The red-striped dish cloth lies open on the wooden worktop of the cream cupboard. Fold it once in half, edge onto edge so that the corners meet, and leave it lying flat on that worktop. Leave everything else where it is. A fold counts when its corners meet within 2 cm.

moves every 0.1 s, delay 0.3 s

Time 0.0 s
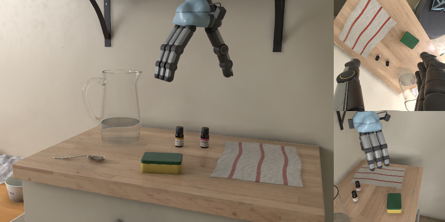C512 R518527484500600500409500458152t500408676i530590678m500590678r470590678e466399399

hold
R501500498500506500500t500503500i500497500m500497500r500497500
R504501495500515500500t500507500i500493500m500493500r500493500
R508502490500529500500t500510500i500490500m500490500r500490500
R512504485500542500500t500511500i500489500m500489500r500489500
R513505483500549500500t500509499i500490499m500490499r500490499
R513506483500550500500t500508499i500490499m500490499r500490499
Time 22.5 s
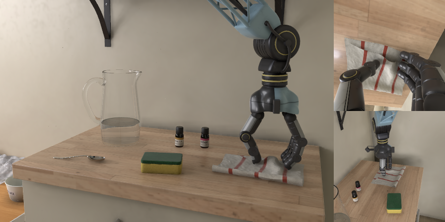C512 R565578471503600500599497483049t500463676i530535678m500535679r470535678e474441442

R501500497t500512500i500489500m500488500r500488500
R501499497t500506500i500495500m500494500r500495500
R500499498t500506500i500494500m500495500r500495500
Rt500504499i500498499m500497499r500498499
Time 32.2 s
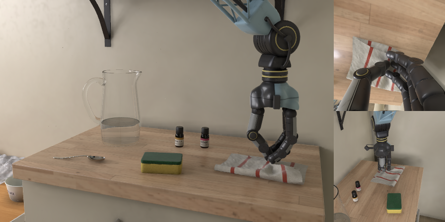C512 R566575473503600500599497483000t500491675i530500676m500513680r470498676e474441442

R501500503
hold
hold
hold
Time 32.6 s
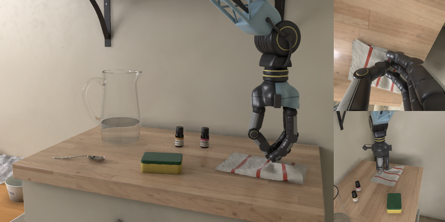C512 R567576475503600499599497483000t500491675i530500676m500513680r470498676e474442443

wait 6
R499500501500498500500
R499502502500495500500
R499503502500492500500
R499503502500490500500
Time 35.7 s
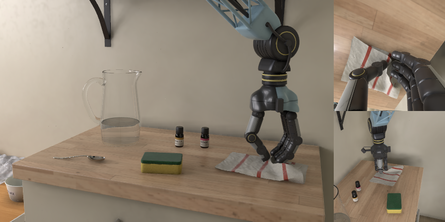C512 R567578477503600500600497497018t500479675i530520678m500520678r470519678e476443442

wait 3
Rt500493501i500504500m500504500r500504500
Rt500488501i500508500m500508500r500508500
R499500500t500484500i500511500m500511500r500511500
Rt500481500i500512500m500512500r500512500
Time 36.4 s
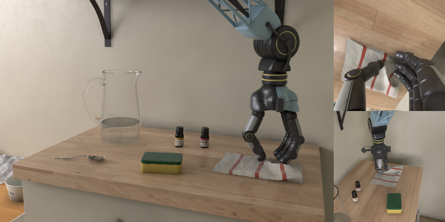C512 R567578477503600500600497497026t500474676i530523678m500523678r470523678e476443442

Rt500480499i500512500m500512500r500512500
Rt500480498i500512500m500512500r500512500
Rt500483498i500509500m500509500r500509500
hold
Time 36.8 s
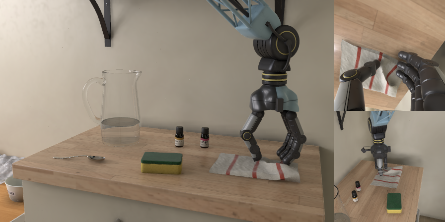C512 R566578477503600500600497497053t500458676i530535678m500535678r470535678e476443442

R500498500t500500501
R500494500t500508502
R500488499t500511502
R500482499500502500500
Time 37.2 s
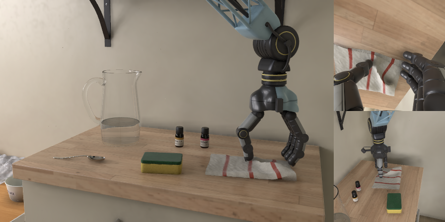C512 R566578477503600500600497497081t500441674i530545678m500545678r470545678e475443442

R499475498500504501500
R498468496500506501500
R496462493500507501500
R493461491500507501500
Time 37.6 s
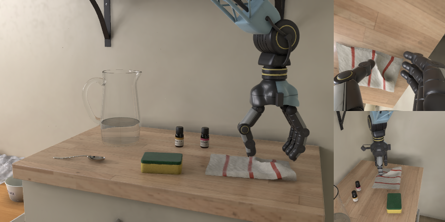C512 R566573477503600500600497495072t500450676i530545678m500545678r470545678e474439441

R492464488500507501500
R491467486500507502500
R491473486500506502500
R493481490499504501500
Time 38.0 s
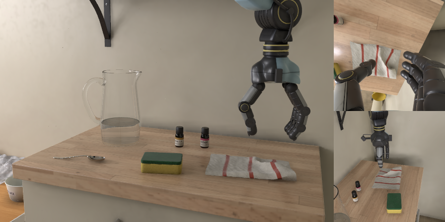C512 R564557473502600500599498485071t500451676i530545678m500545678r470545678e468429437

R495490493499502501500
R498495497
hold
hold
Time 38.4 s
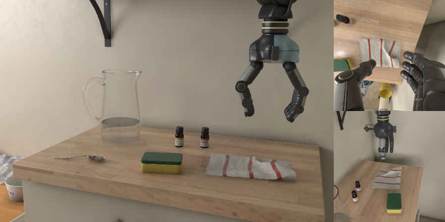C512 R561547468501600500597499477071t500451676i530545678m500545678r470545678e464422434

hold
R497502496500497501500
R495504492501492502500
R493507488501487504500
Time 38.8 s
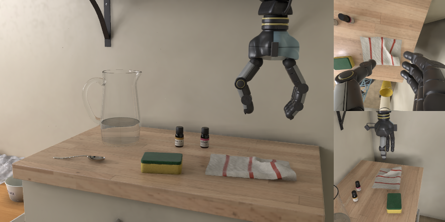C512 R561546468500600500597500477071t500451676i530545678m500545678r470545678e464422434

R492510484500484505500
R491513484500483505500
R491514484500483505500
R492515485500482505500
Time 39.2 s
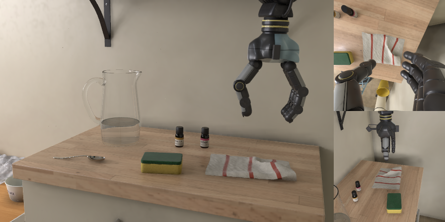C512 R558548464496600500600504491071t500451676i530545678m500545678r470545678e467421431

R493516487499482504500
R494518487499483504500
R495520488499483505500
R497522488498482504500
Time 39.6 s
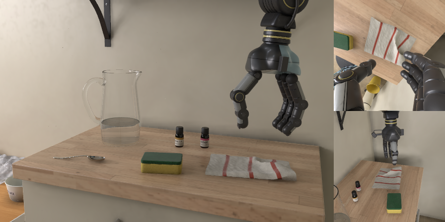C512 R555555457489599498598511518071t500451676i530545678m500545678r470545678e472421427

R498523490498482504500
R498525493498484503500
R500527495498486503500
R502524498499491501500
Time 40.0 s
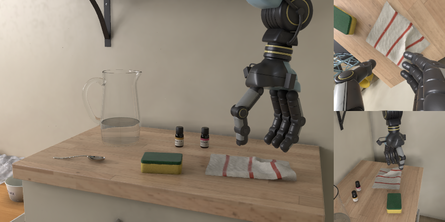C512 R553564452485599493589517542071t500451676i530545678m500545678r470545678e477426427

R503518503500495500500
R505510507500495500500
R508504510500493500500
R509500511500492500500
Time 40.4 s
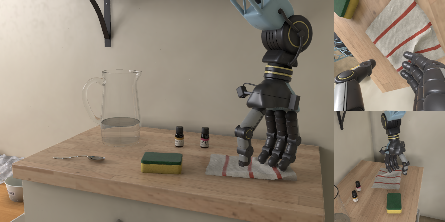C512 R553574450483598488580521557071t500451676i530545678m500545678r470545678e481433429

R509499511500491500500
R510499511500490499500
R510500511500489499500
R508500511500489500500
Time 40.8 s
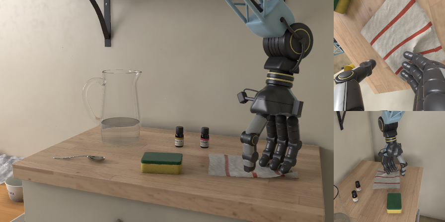C512 R556576455484598486573521565071t500451676i530545678m500545678r470545678e483437430

R508500511500490500500
R509500512500491500500
R508500512500492500500
R507500512500493500500
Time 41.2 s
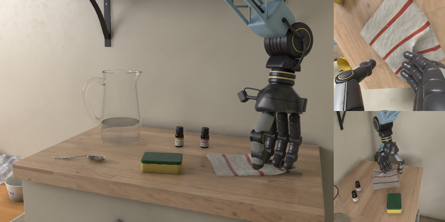C512 R560576459486598484562521576071t500451676i530545678m500545678r470545678e484441432

R506498512501494499500
R504490511501496499500
R501481509501498499500
R497470510503500498500
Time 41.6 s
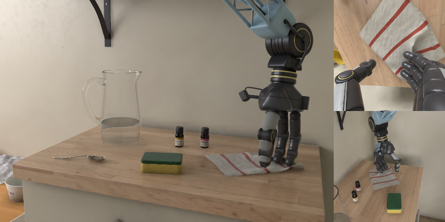C512 R564576464488598482553521582071t500451676i530545678m500545678r470545678e486444433

R491463511505500497500
R484461511506500497500
R479463509506500496500
R474468506507500496500
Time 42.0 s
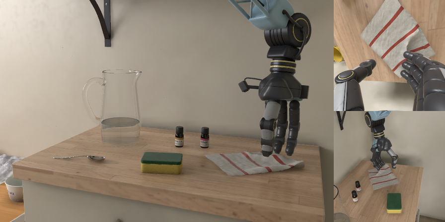C512 R564566469491599485551517584071t500451676i530545678m500545678r470545678e481436431

R471472504507500496500
R477480502505500497500
R484488501504500498500
R491496501
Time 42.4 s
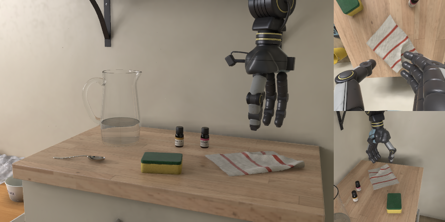C512 R554552473497600495551506586071t500451676i530545678m500545678r470545678e470419426

R496498500
hold
hold
hold
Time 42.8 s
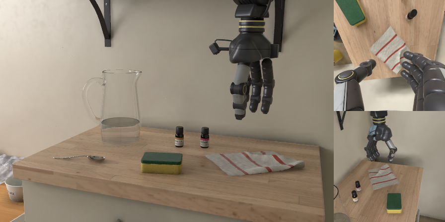C512 R548547473500600500552500586071t500451676i530545678m500545678r470545678e466413423

R504507501500497500500t500502500i500498500m500498500r500498500
R508515502500494499500t500505500i500495500m500495500r500495500
R515523504500491499500t500509500i500491500m500491500r500491500
R520527506500488499500t500511500i500495500m500495500r500495500
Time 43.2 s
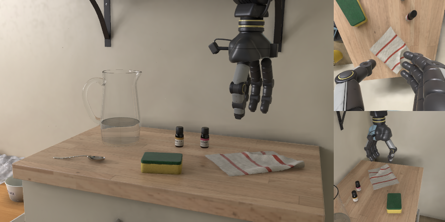C512 R548547473500600500551500586071t500451676i530545678m500545678r470545678e467414424

R525528506500486499500t500505500i500495500m500495500r500495500
R527526507500486499500t500505500i500496500m500496500r500496500
R527522507501486498500t500506498i500495499m500495499r500495499
R525521507501485498500t500502500i500499500m500499500r500498500
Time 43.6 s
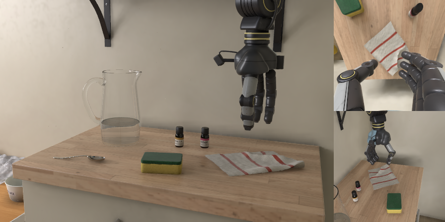C512 R556557475501600500538500593056t500460676i530538678m500539678r470538678e475424426

R521518505501485499500t500504499i500498499m500498499r500498499
R516515504500486499500t500499500i500500501m500500501r500500501
R510510503500490498500r500499500
R504507502501494498500r500501500
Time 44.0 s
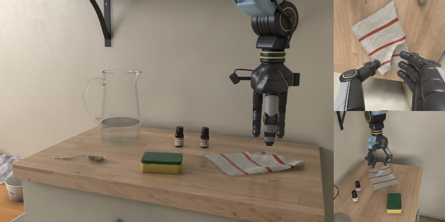C512 R567567479502600500517499599048t500464676i530535678m500535678r470535678e485435427

R501503500501496499500
R501501499
Ri500500499m500500499
hold
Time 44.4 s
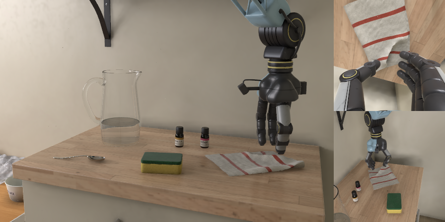C512 R571571480504600501503499600048t500463675i530535679m500535679r470534678e487438426

Rr500499500
R500500500
hold
R500502500500499500500
R500505499500497501500
R500506499500496501500
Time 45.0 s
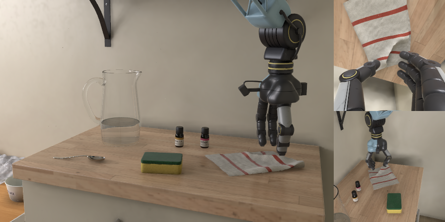C512 R571572480504600501502499600048t500463675i530535678m500535678r470534678e487438426

R500506499500496501500
R500505499500496500500
R500505499500496500500
R500505499500497501500
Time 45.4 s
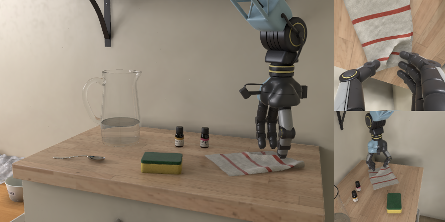C512 R571574479502600501497499600048t500463675i530535678m500535678r470534678e489440426

R500505499500497501500
R501505499500496501500
R500504500
R500503500
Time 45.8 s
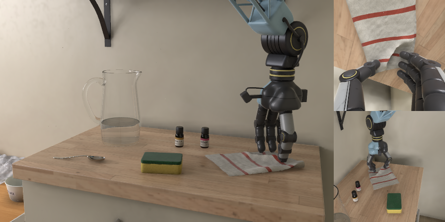C512 R571576479501600501492499600048t500463675i530535678m500535678r470534678e490441425

R500503500
hold
R500502499
R500502500
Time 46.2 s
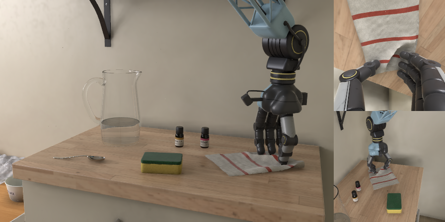C512 R571578479501600501490499599048t500463675i530535678m500535678r470534678e491443425

R500503500
R500500500
Rt500500501m500500501
hold
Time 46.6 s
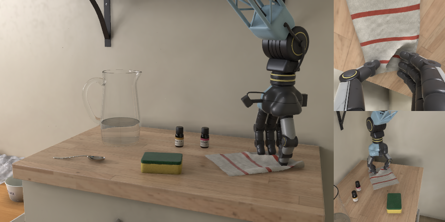C512 R571578479501600501490499599048t500463675i530535678m500535678r470534678e492443425

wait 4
R500502500
hold
hold
Ri500514501m500514501r500515501
hold
Ri500513501m500514501r500515501
Ri500508500m500513500r500513499
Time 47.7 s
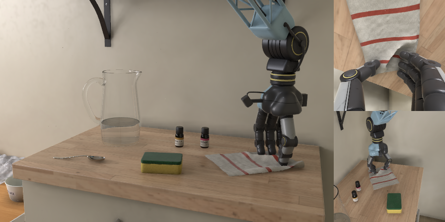C512 R571578479501600501490499599049t500463676i530536678m500536678r470536678e491443425

Rm500513499
hold
hold
hold
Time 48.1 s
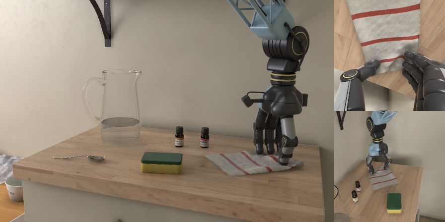C512 R571578479501600501490499599063t500464676i530548678m500550679r470554679e492443425

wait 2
R500499500
R500496500
R500492500
R499487500
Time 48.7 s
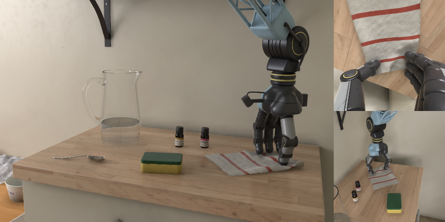C512 R571578479501600501490499599069t500464676i530549678m500556678r470557678e491443425

R497482499502500500500
R497482499503500500500
R499489499
R499498501501500501500
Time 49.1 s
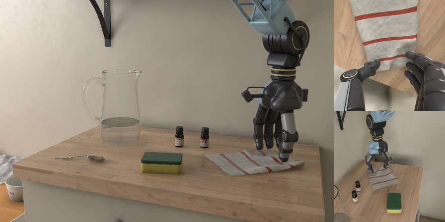C512 R571573479501600502490498599070t500463676i530550678m500556678r470557678e490439424

hold
hold
R497490499503500500500t500491500i500495500m500488500r500488500
R493481499505500501500t500486500i500498500m500492500r500491500
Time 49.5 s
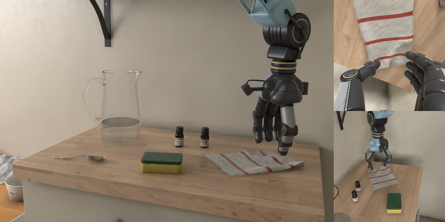C512 R570571479500600504490496599070t500463676i530550678m500556678r470557678e490437422

R485472497507500501500t500484500i500502500m500497500r500496500
R475471498509500501500t500485500i500507500m500506500r500506500
R467472499509500501500t500486499i500511500m500510500r500510500
R464475497507500502500t500487500i500512500m500511500r500512500
